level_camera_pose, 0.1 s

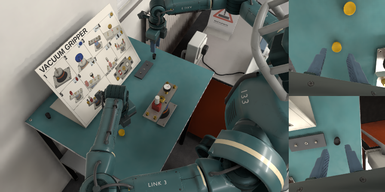R 57 811 830, 0 100 0, 46 0 89, 34. L -77 822 424, 0 100 0, 78 0 63, 44. Base. Camera 892, 1 82 57, 100 -1 0
R514703457500600500546500589034 L481705356500600500578500563044 B500500500

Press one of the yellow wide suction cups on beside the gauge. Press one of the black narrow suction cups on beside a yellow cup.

R514707458500600500545500589034 L480709356500600500578500563044
